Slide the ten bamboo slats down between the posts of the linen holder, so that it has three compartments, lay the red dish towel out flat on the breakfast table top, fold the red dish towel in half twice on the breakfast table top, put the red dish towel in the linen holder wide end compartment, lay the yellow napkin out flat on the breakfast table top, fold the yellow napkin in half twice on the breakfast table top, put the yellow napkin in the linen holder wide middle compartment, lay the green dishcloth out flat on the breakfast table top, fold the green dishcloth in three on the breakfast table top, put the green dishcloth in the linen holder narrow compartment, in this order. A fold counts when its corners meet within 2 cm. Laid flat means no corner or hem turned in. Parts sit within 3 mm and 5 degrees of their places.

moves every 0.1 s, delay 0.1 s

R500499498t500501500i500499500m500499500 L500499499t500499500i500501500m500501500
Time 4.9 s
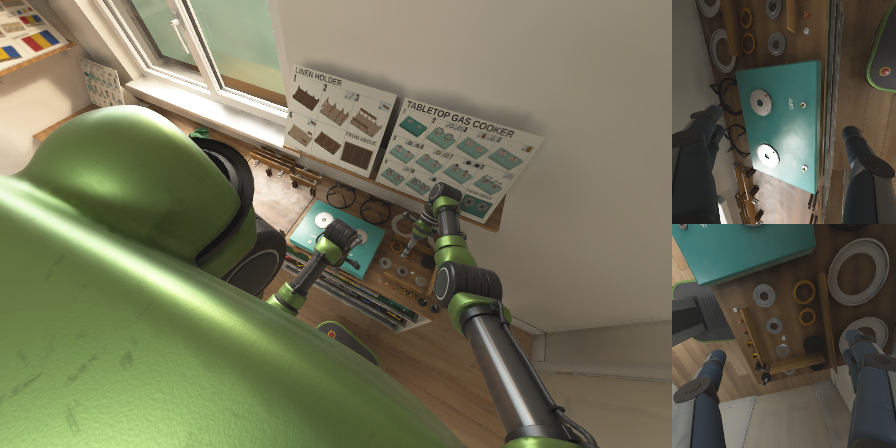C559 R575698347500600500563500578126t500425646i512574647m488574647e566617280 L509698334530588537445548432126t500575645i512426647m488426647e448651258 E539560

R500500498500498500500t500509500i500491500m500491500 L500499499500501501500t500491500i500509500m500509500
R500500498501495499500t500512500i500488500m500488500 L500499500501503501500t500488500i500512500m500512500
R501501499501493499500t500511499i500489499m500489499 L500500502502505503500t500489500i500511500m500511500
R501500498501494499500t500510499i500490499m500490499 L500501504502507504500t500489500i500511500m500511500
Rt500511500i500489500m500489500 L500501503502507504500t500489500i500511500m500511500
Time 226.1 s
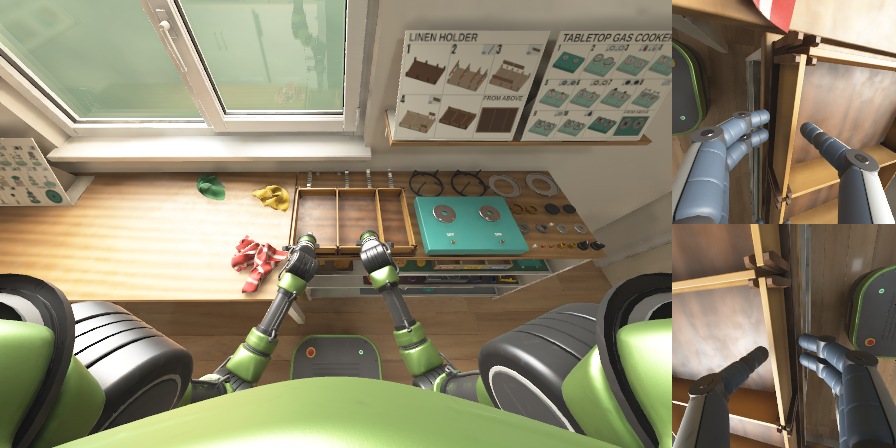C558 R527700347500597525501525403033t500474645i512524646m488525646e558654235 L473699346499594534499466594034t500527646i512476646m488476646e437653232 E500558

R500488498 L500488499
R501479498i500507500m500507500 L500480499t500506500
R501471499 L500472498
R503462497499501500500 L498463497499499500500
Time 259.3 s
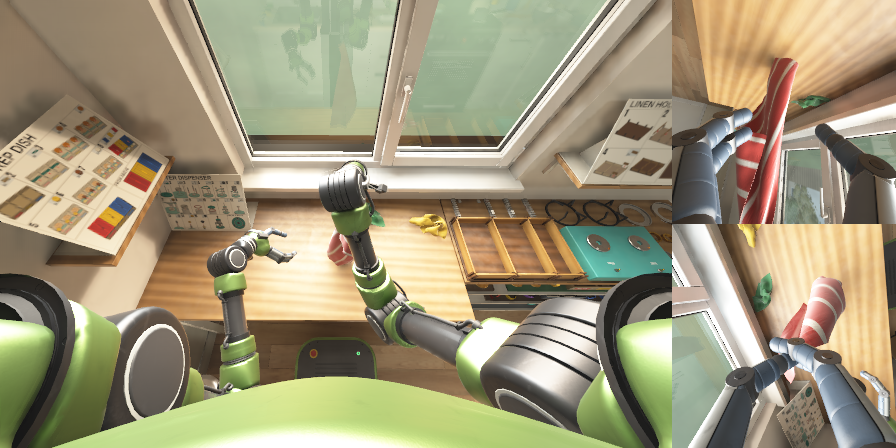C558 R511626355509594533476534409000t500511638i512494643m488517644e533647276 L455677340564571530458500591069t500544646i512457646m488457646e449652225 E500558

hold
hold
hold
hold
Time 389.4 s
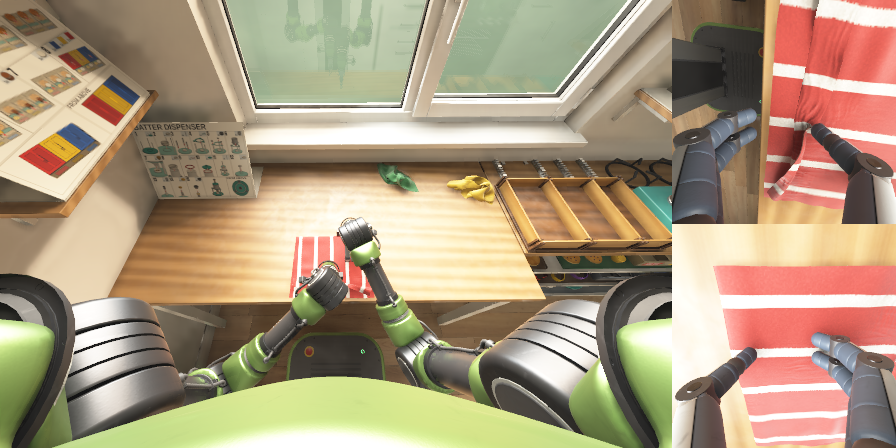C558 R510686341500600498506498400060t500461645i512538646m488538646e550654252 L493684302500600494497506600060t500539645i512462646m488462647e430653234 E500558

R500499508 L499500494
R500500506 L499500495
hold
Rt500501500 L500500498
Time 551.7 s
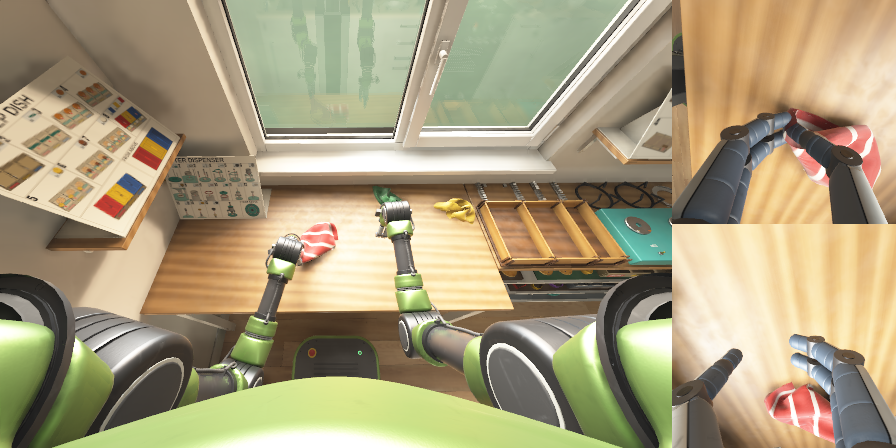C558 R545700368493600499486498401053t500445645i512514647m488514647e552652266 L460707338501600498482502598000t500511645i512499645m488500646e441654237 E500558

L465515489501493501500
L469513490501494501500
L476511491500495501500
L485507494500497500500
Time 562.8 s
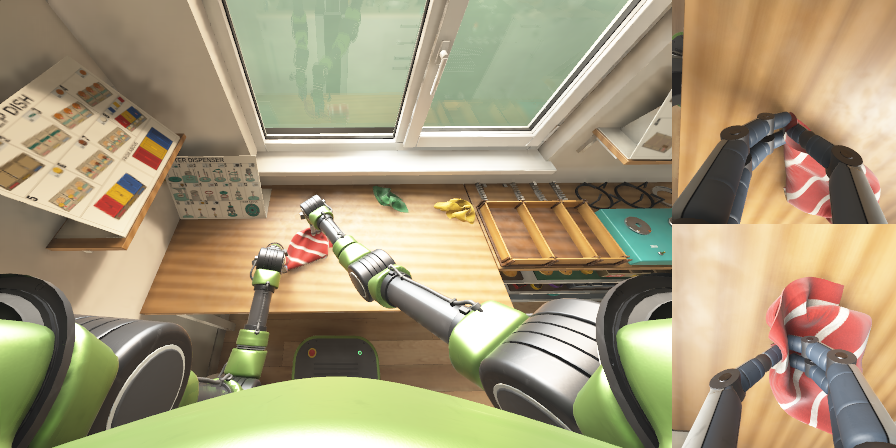C558 R474716379503600492537491407001t500492645i512508646m488511646e522633296 L444714332501600498471502596000t500511645i512499645m488500646e443653230 E500558

R507464494500501500500 L502476499
R514463490501503500500 L503472498
R522467484501505500500 L505471498500501500500
R528472479501507500500 L508471498
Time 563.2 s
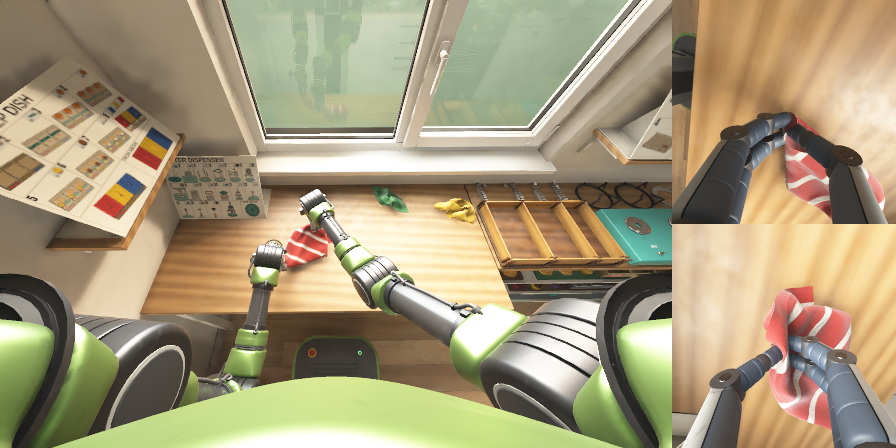C558 R475706378503600492536492407001t500492645i512508646m488511646e525636292 L445707332501600498471502596000t500511645i512499645m488500646e443653230 E500558

R531475476501508500500 L512472499500502500500
R533477474501508500500 L515474499500503500500
R533477473500508500500 L516475498500503500500
R532477473500507500500 L518476498500503500500
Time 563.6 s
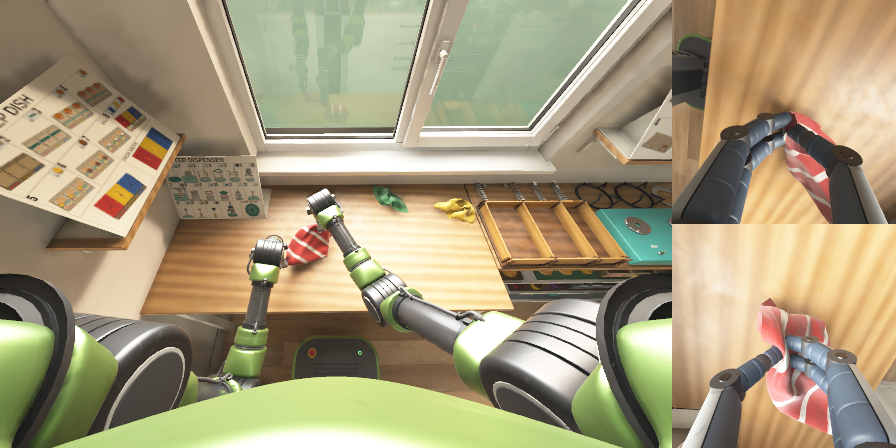C558 R484697371502600494529493404001t500492645i512508646m488511646e532644283 L448698332501600498473502596000t500511645i512499645m488500646e442653231 E500558

R531476473500508500500 L519475498500503500500
R531476473501508499500 L520476499500503500500
R532477472501508499500 L520476499500504500500
R532477472501508500500 L520477499
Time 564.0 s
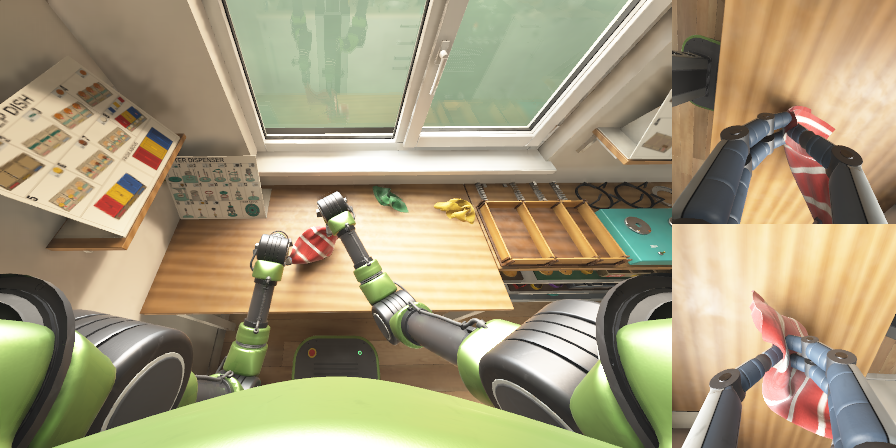C558 R494690363501600494520494402001t500492645i512508646m488511646e538648274 L453691332501600498476502597000t500511645i512499645m488500646e441654233 E500558

R532477472501507500500 L520477500500504500500
R532477473501507500500 L519477500
R532476473500508500500 L519476500500503500500
R532476473500508500500 L519476499500503500500
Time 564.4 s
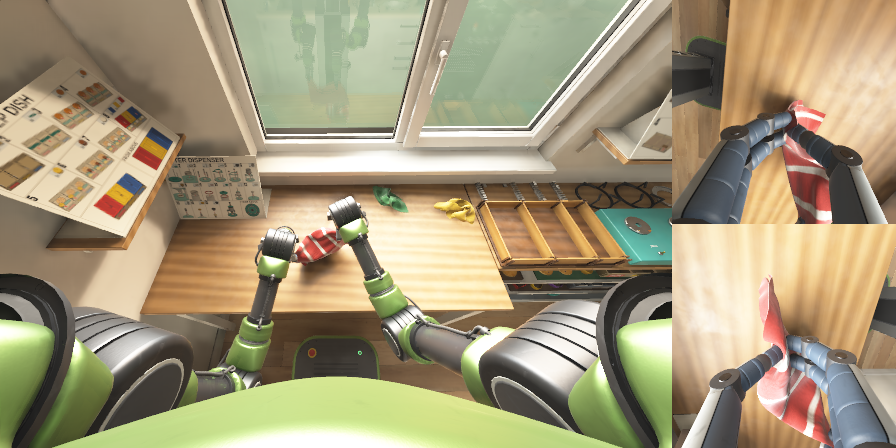C558 R503684356501600496513496401001t500492645i512508646m488511646e543652266 L459685332500600498480502598000t500511645i512499645m488500646e441654236 E500558

R532476473500508500500 L519477498499504500500
R532478474501508499500 L520477498
R533479473501508499500 L520477498500504500500
R533480473501508499500 L519477499
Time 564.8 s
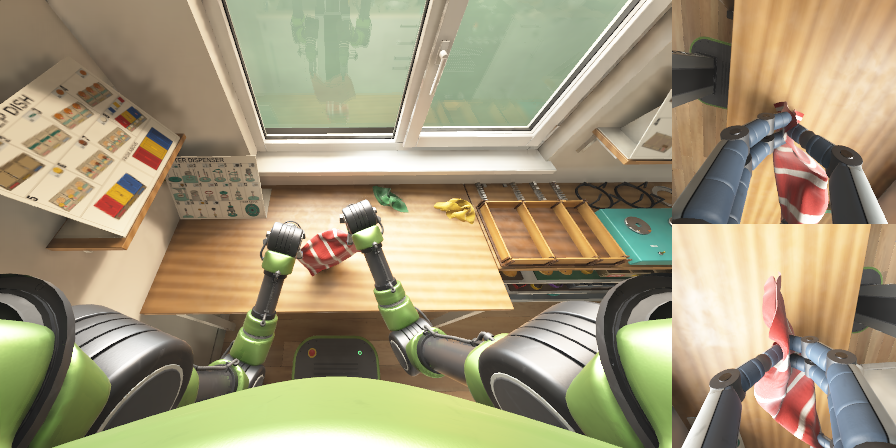C558 R514675347500600497504497400001t500492645i512508646m488511646e548653259 L465676332500600498483502599000t500511645i512499645m488500646e442654241 E500558

R533478473501508500500 L519476500500504500500
R530479474501507500500 L518477500
R527482477500507500500 L517479500500503500500
R523485481500505500500 L514482499
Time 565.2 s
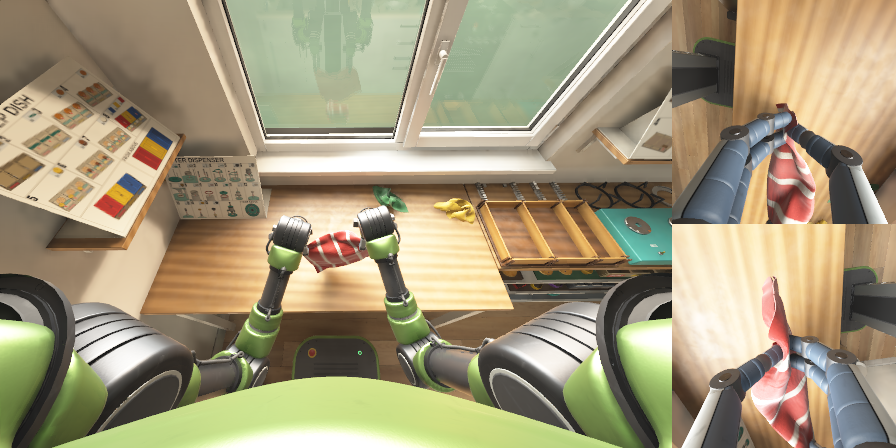C558 R524669339500600498495498400001t500492645i512508646m488511646e551654252 L471669332500600498487502599000t500511645i512499645m488500646e444654246 E500558

R518489485500504500500 L511487499500502499500
R513492489500503499500t500529482 L507491499
hold
hold
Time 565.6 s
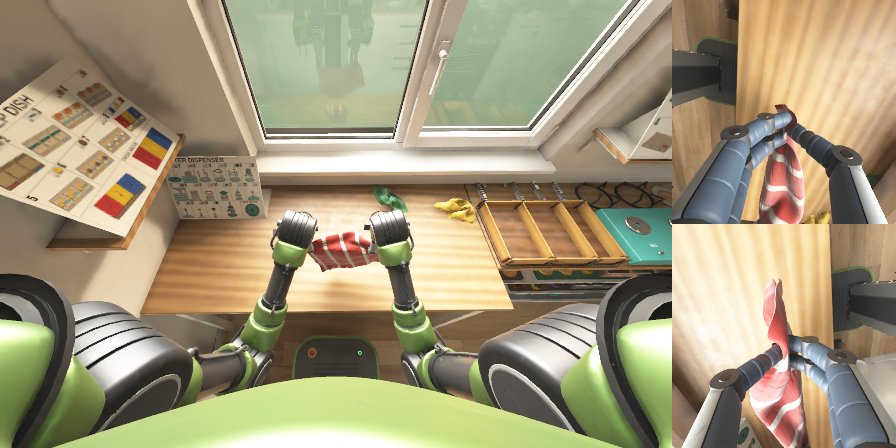C558 R530665333499600498490498400001t500492645i512508646m488511646e553654247 L475665332500600498489502599000t500511645i512499645m488500646e445654250 E500558

hold
hold
R500499499
hold
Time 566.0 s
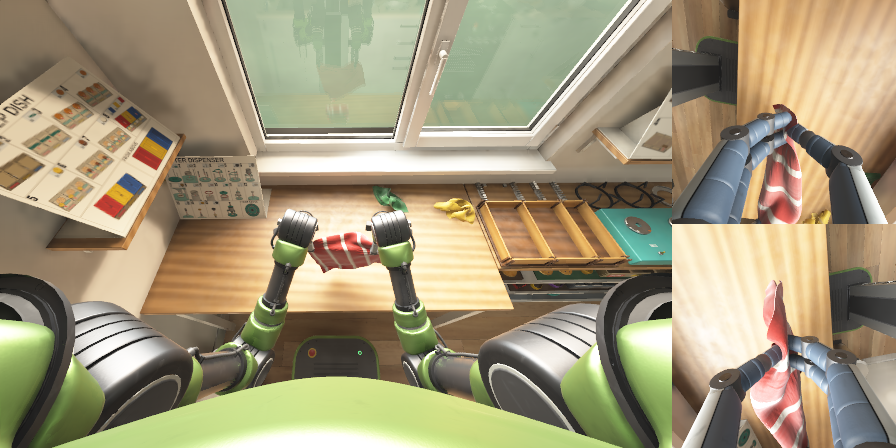C558 R531665333500600498489498401001t500492645i512508646m488511646e553654247 L476664332501600498490502599000t500511645i512499645m488500646e446654250 E500558

hold
hold
hold
hold
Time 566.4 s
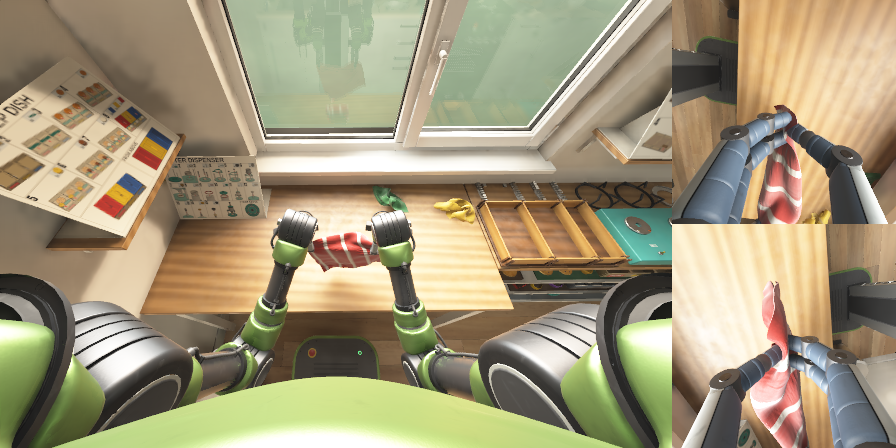C558 R531665333500600498489498401001t500492645i512508646m488511646e553654247 L475664332501600498490502599000t500511645i512499645m488500646e446654250 E500558

hold
hold
hold
hold
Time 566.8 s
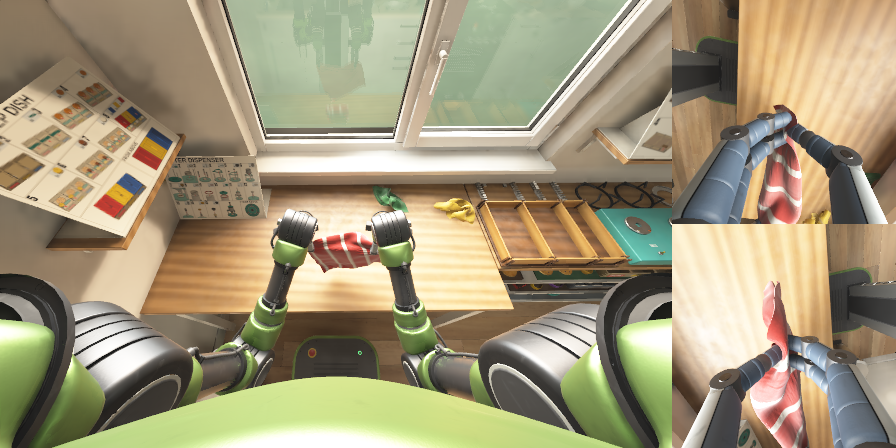C558 R531665333500600498489498401001t500492645i512508646m488511646e553654247 L475664332501600498490502599000t500511645i512499645m488500646e446654250 E500558

hold
hold
hold
hold
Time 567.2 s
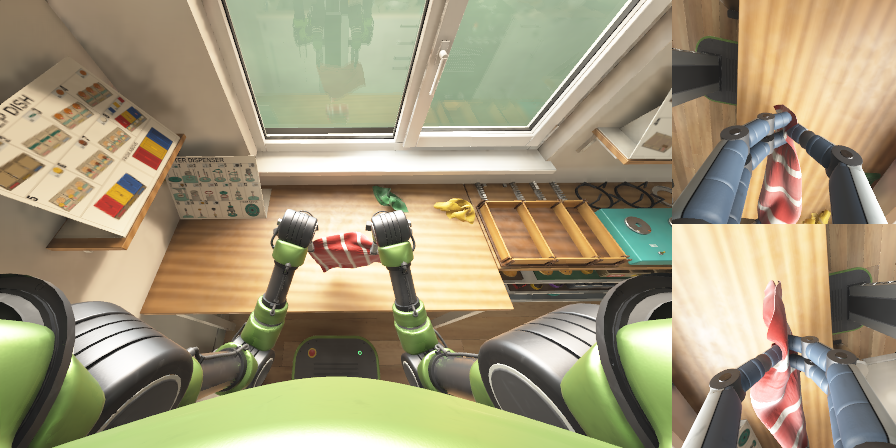C558 R531665333500600498489498401001t500492645i512508646m488511646e553654247 L475664332501600498490502599000t500511645i512499645m488500646e446654250 E500558

R502499499 L498500499
R504499499 L496500499
R506499499 L494500500
R506499499 L494500500
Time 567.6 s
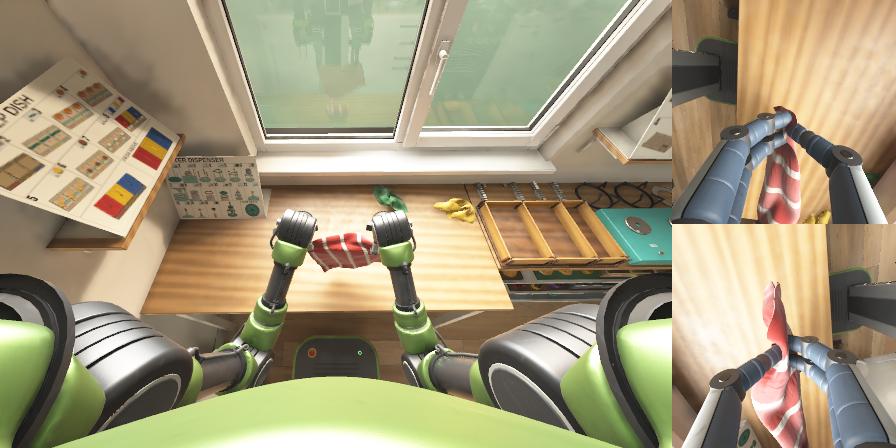C558 R532664333500600498489498401001t500492645i512508646m488511646e553654247 L475664332501600498490502599000t500511645i512499645m488500646e446654250 E500558

L495499500
L497499499
R501500498
hold
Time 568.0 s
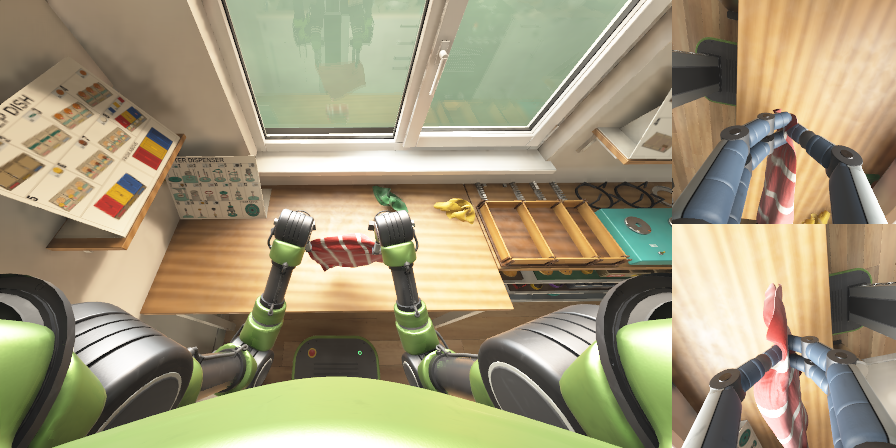C558 R533664333500600498489498401001t500492645i512508646m488511646e553654247 L474664333501600498490502599000t500511645i512499645m488500646e445654250 E500558

hold
hold
hold
hold
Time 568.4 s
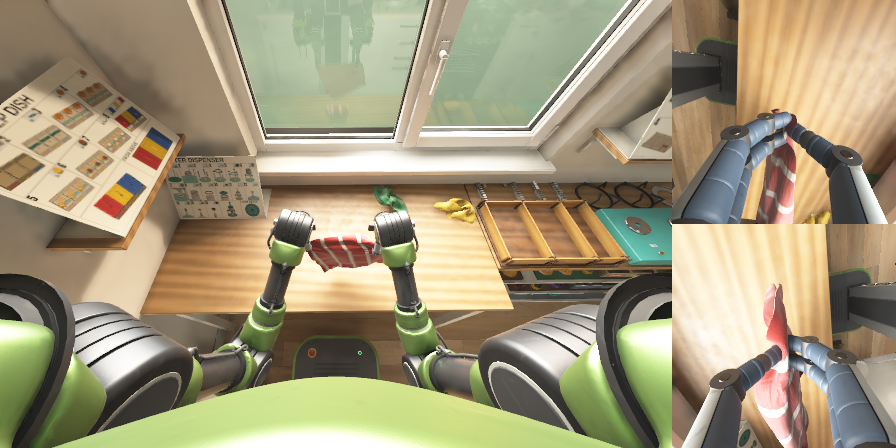C558 R533665333500600498489498401001t500492645i512508646m488511646e553654247 L473664333501600498490502599000t500511645i512499645m488500646e445654250 E500558

hold
hold
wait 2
R501500497 L500500495
R501502494 L500501492
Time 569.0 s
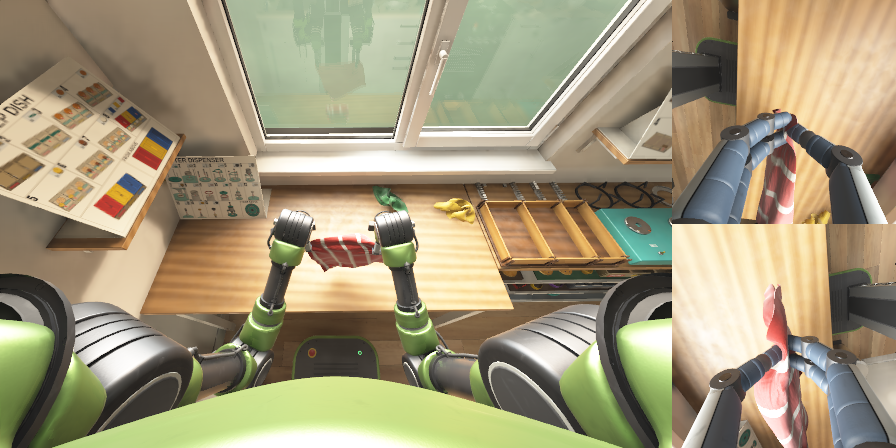C558 R533665333500600498489498401001t500492645i512508646m488511646e553654247 L473664333501600498490502599000t500511645i512499645m488500646e445654250 E500558

R500504489 L499503486
R499507484 L498504481
R499509479 L498506474500500501500
R500511474 L498507470
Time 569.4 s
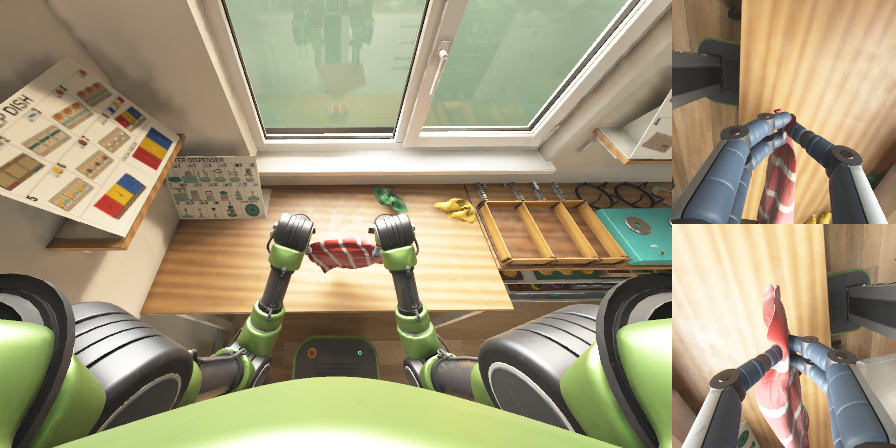C558 R533666330500600498489498401001t500492645i512508646m488511646e554654244 L473665330501600498490502599000t500511645i512499645m488500646e444654246 E500558

R500512471 L498508467
R500513470 L499509467
R500514469 L500508467
R501514470 L501508467
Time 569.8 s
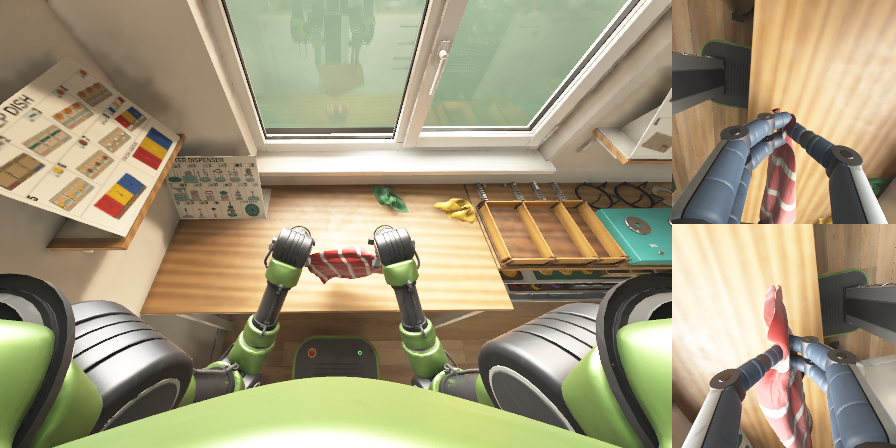C558 R533669323500600498489498401001t500492645i512508646m488511646e558654235 L473667321500600498490502599000t500511645i512499645m488500646e439654238 E500558

R500515470 L500508466
R500515471 L499508466
R500515471 L498508465
R500514470 L498508465
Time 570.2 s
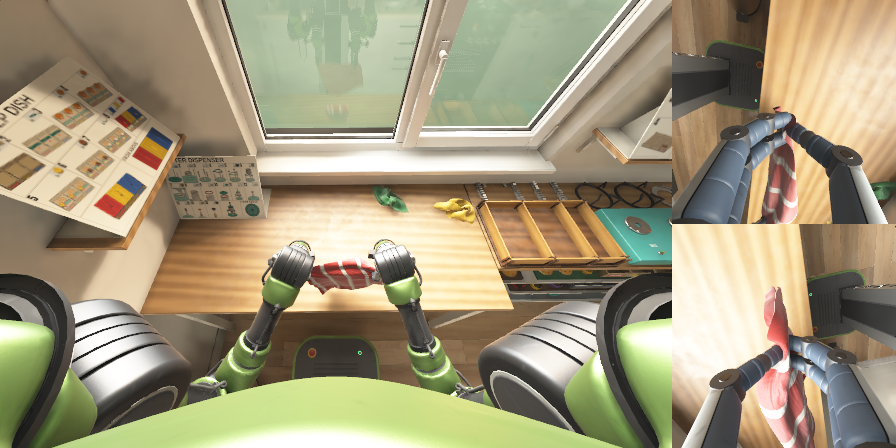C558 R533674314500600498489498401001t500492645i512508646m488511646e563652225 L473670311500600498490502599000t500511645i512499645m488500646e433653229 E500558

R501514470500500500500 L498507465
R501514470 L498507466
R501514471 L498509468
R500514471 L498514470
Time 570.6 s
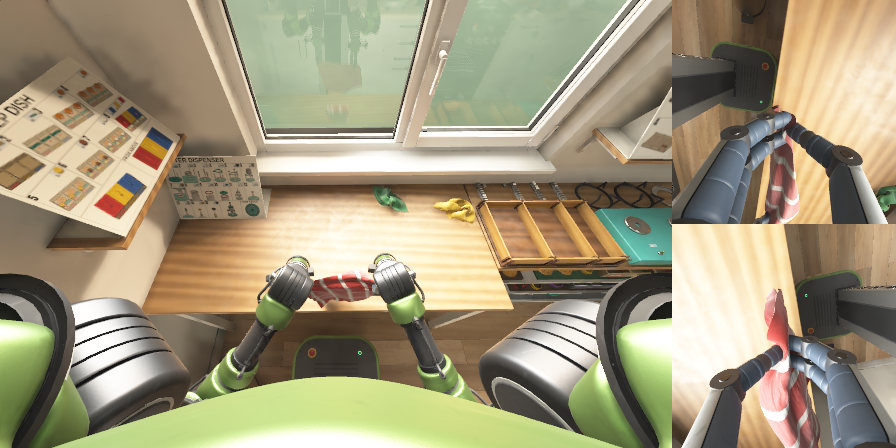C558 R533678305500600499489499401001t500492645i512508646m488511646e570648216 L473672300500600499490501599000t500511645i512499645m488500646e424650222 E500558

R501516473 L499521476
R501518474 L499527481
R502522478 L499531486
R502525482 L499533489
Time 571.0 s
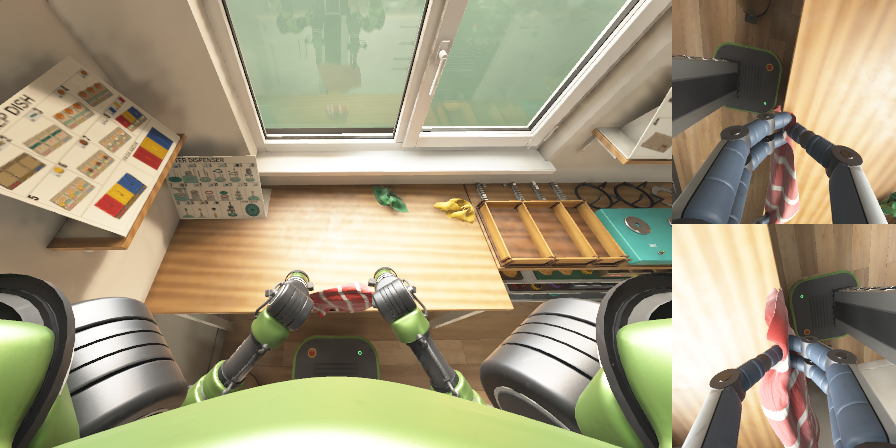C558 R533683297500600499489499401001t500492645i512508646m488510646e578644210 L473678292500600498490502599000t500511645i512499645m488500646e415646218 E500558

R502529486 L500533490
R502531488 L500533490
R502532490 L500533491
R501532491 L500533494
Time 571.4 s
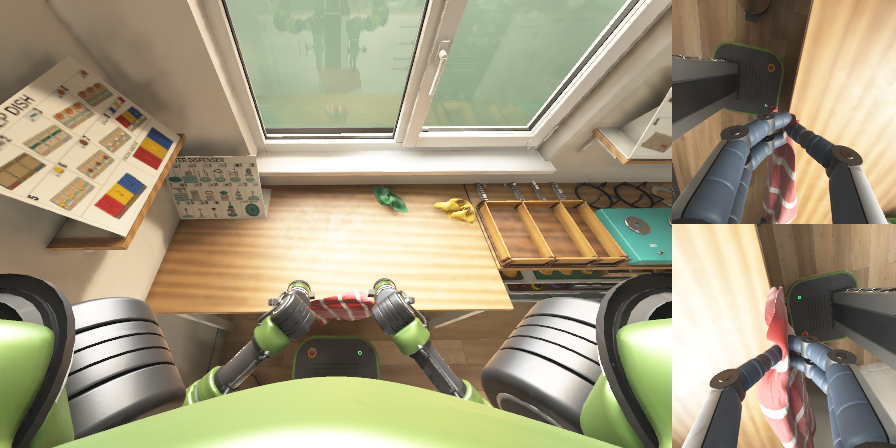C558 R533691292500600498489498401001t500492645i512508646m488510646e584641207 L473688289500600498490502599000t500511645i512499645m488500646e410644217 E500558

R501532491 L501532501
R501531491 L501531509
R501531495 L501528517
R501531501 L501526521
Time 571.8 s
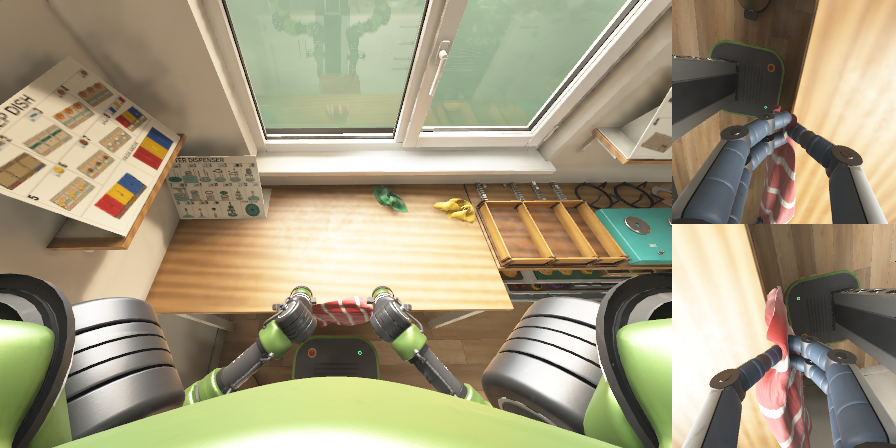C558 R533701289500600498489498401001t500492645i512508646m488510646e587639207 L474698289500600498490502599000t500511645i512499645m488500646e409643217 E500558

R502529508 L500524524
R502525515 L499523525
R502519521 L498520526
R501513526 L499518528
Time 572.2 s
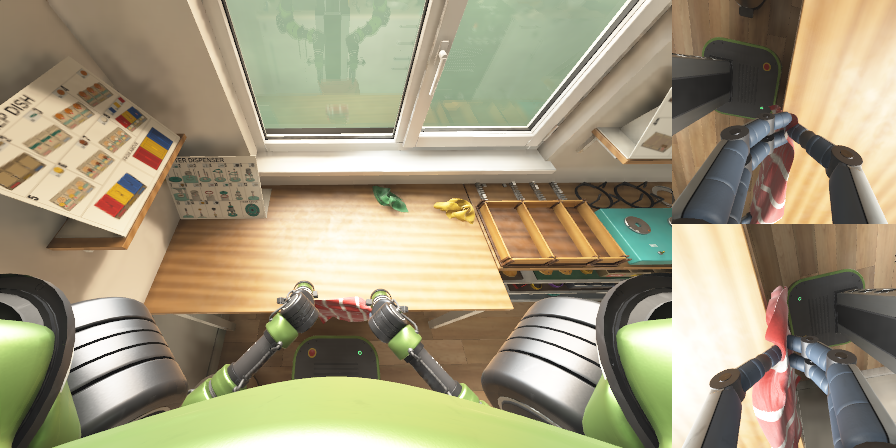C558 R533710291500600498489498401001t500492645i512508646m488510646e584641208 L474706296500600498490502599000t500511645i512499645m488500646e416646217 E500558

R500508528 L499514531
R500505529 L499511533
R501505529 L499509533
R501504530 L499507533
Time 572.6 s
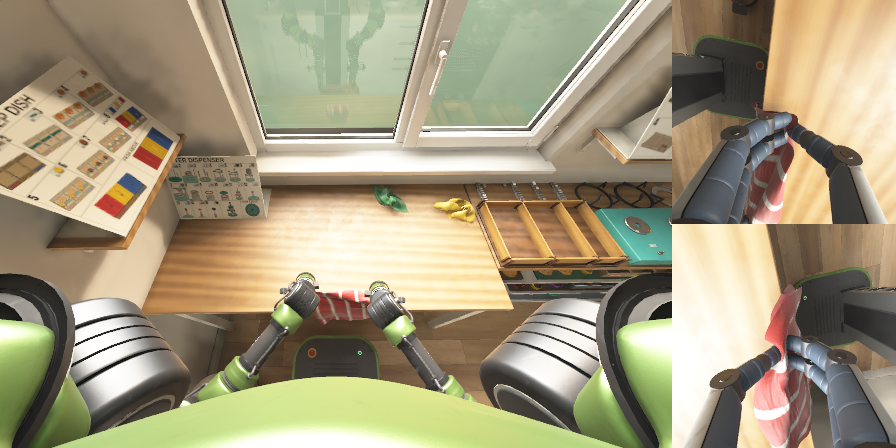C558 R533714299500600498489498401001t500492645i512508646m488510646e576644210 L474711305500600498490502599000t500511645i512499645m488500646e424649220 E500558

R501504531 L499506532
R501504531 L499504532
R501504532 L499505532
R501504531 L500505533
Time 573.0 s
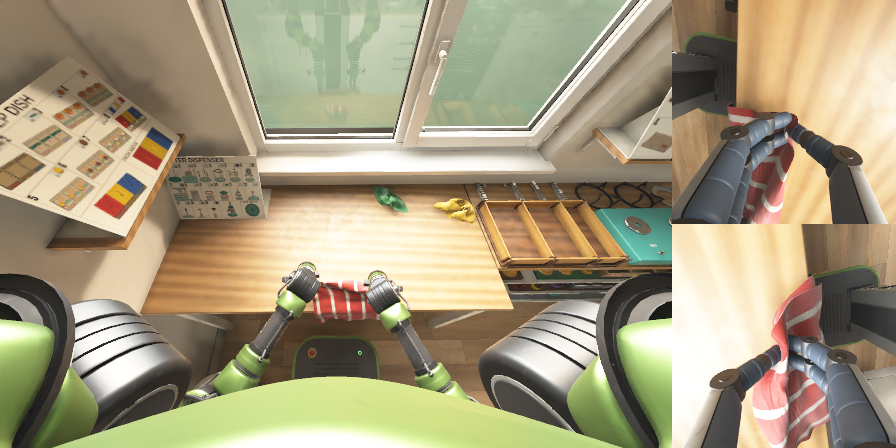C558 R533715309500600498489498401001t500492645i512508646m488510646e569648215 L474713315500600498490502599000t500511645i512499645m488500646e431651225 E500558

R500504531 L500506534
R500504531 L500506534
R500504531 L500506534
R500503531 L499506533
